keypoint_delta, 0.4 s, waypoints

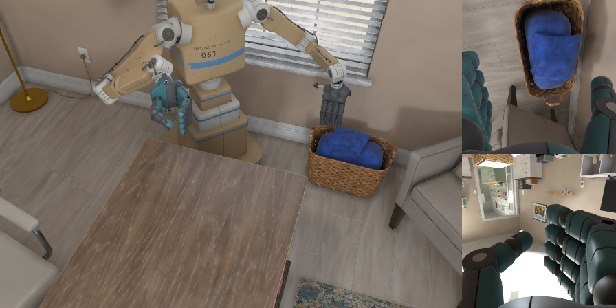R -184 1002 1077, 28 13 -95, 96 0 29, 17, tips 0 -23 180, 43 20 184, 14 20 184, -14 20 184, -43 20 184. L 547 1522 1730, 16 98 10, 40 -16 90, 156, tips 0 93 181, 43 -93 184, 14 -93 184, -14 -93 184, -43 -93 184. Camera 2145, 0 73 68, 100 0 0

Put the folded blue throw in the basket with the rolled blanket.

R500500500496500499504500501t500499500i500499500m500500500r500501500l500499500 L499488497495504498494499498t500503499i500500500m500500500r500500500l500500500
